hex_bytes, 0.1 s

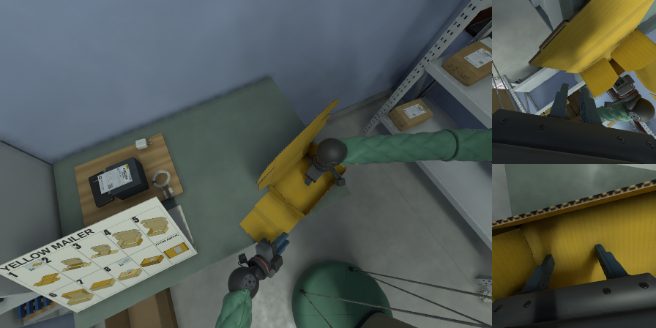R 241 840 306, 0 100 0, -70 0 -71, 70. L 108 812 66, 66 45 60, -14 -71 69, 20. Base. Camera 1655, -3 92 39, 100 3 0

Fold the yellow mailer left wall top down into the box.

8008008008008008005E18057D67D482181C8E7D13800800800
